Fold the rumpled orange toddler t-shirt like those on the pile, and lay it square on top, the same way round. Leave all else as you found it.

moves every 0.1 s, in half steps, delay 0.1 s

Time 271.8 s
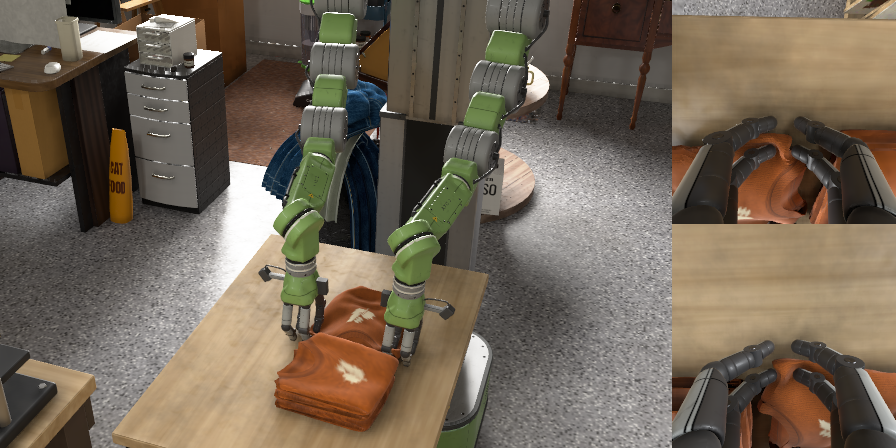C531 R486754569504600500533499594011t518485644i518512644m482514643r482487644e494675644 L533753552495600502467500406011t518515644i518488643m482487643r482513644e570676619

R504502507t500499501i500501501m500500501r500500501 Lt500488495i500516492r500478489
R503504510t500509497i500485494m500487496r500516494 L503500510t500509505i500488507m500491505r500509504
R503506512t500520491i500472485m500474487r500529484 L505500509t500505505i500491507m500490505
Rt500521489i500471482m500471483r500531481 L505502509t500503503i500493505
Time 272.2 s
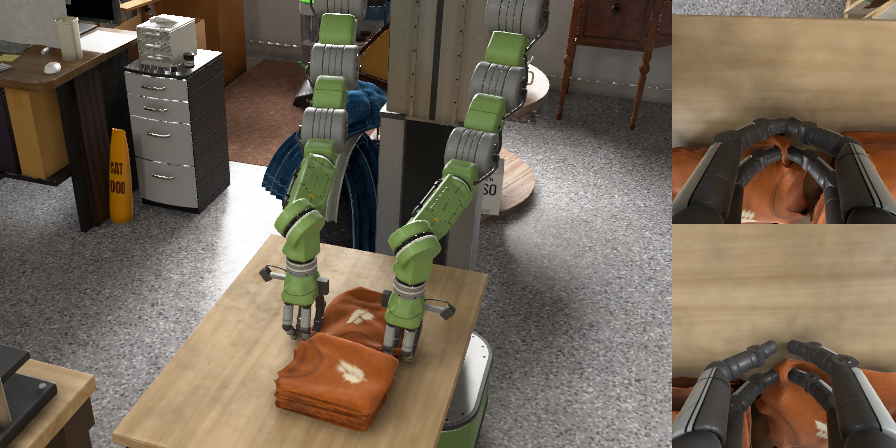C531 R486754569503600500533499594004t518488644i518508643m482510643r482489644e495676645 L533753553495600501467500405000t518509643i518497641m482492642r482510643e571677620

R502504508t500517491i500477486m500473485r500529483 L505504509t500499502i500500502r500503502
R503504510t500494503i500509505m500508504r500494503 L506506510t500497501i500503501r500502501
R503502510t500497503i500505505 L507506512i500503501
R503504510t500498503i500504505 Lt500495500i500504500
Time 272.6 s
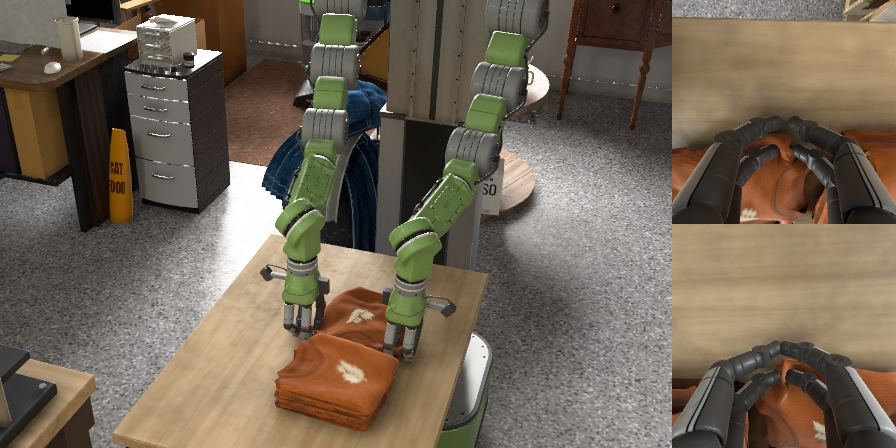C531 R486754570503600499533499594000t518492644i518503642m482508643r482491644e495677646 L533752553495600501467499405004t518512647i518491646m482487645r482518647e571678621

Rt500501502i500500502m500507503 Lt500495500i500505500
Rt500503501i500498501 Lt500495500i500505500
Rt500504500i500496500 Lt500494500i500505500
Rt500505500i500496500 Lt500493499i500506499
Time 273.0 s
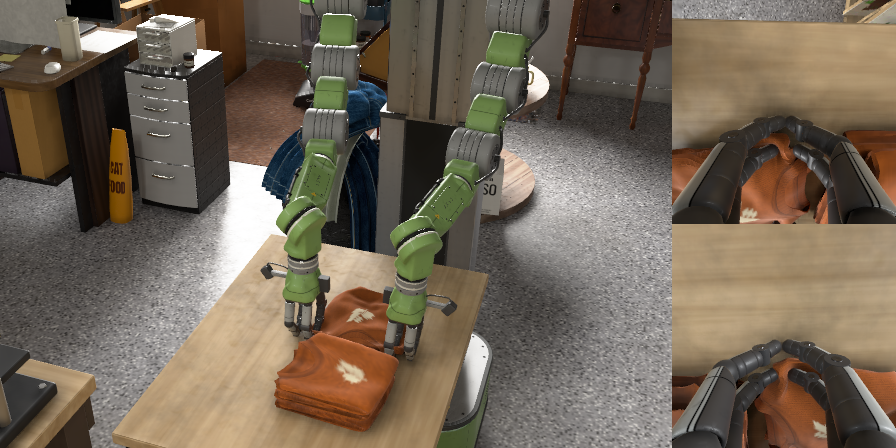C531 R486753570503600499533500594000t518491647i518506646m482512645r482486646e495677646 L534752554496600501467499405000t518508647i518494647m482486645r482519647e571678622

Rt500505500i500495500 Lt500494497i500507497m500503499r500495498
Rt500506500i500495500 Lt500484491i500522488m500518493r500479492
R503500510t500507499 L503500510t500475485i500534477m500531484r500467484
R506488513t500508497i500490496m500495499r500507498 L503488510t500471482i500539472m500531481r500468481
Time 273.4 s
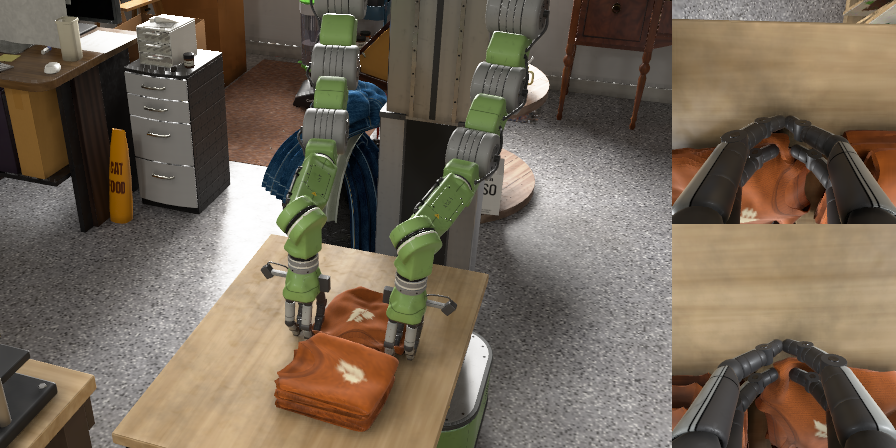C531 R486753570503600499533500594000t518493648i518505648m482513645r482486646e495677646 L534752554496600501467499405000t518506647i518495647m482490644r482512644e571678622

R505474516499500498500t500518490i500475486m500479491r500522490 L503472512499500503500r500471483
R503460517496500500500t500527483i500463474m500467482r500534481 L503460517497500502500m500528483
R505456523t500529481i500460470m500469480r500532480 L504456521r500472483
R508456525497500502500t500528482r500531480 L504456521496500500500
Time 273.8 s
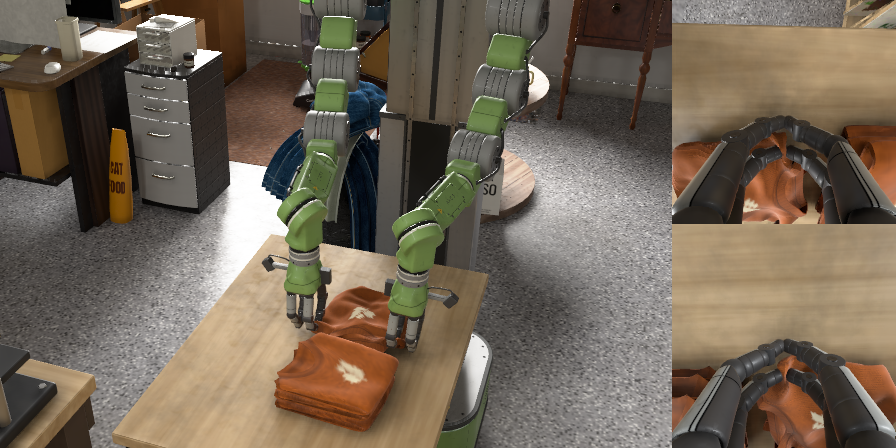C531 R487749572503600498533501594000t518495647i518505648m482508644r482492644e496680651 L534748556495600500467498405000t518505647i518496647m482493643r482509643e573680625

R509456527496500500500m500469481 L506456522497500502500
R512456530496500500500 L508456525497500502500
R514454534495500503500 L509454530494500501500
R517454536493500504500 L510454536492500502500
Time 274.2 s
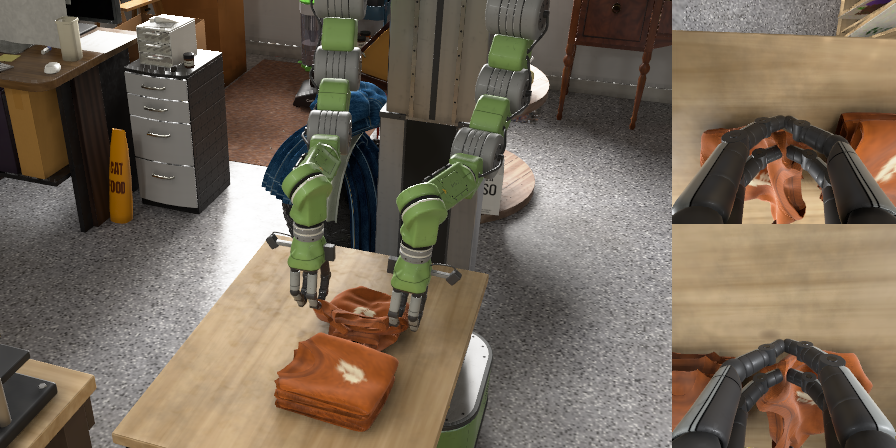C531 R489739578502600495533504594000t518496647i518505648m482508644r482492644e497683658 L535738560494600497468495406000t518505647i518496647m482493643r482509643e576682631

R518454541492500502500 L513454541492500502500
R516454542494500501500 L515454544495500503500
R513456541495500503500 L514456546494500501500
R513458541493500504500 L511460545492500502500
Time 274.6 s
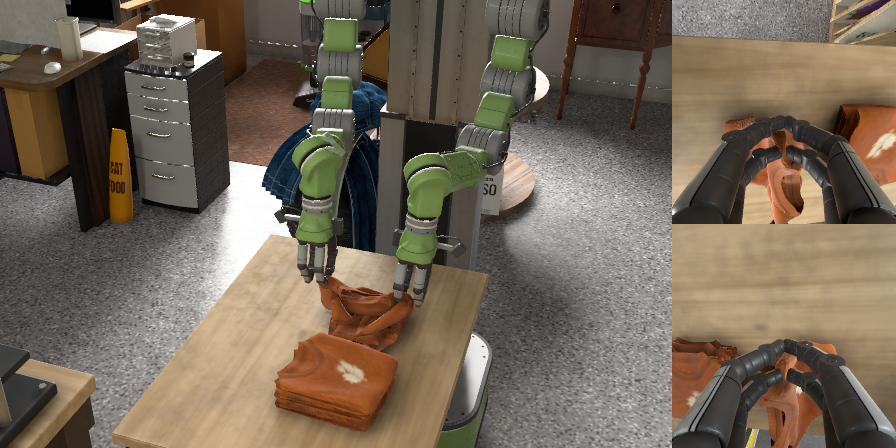C531 R492730586500599489533511594000t518496647i518505648m482508644r482492644e499685668 L538729568492599491468488406000t518505647i518496647m482493643r482509643e580684640

R514464543492500502500 L511464545492500502500
R516470546494500501500 L514468543495500503500
R516476546495500503500 L514474543495500503500
R515482544495500503500 L513482541494500501500
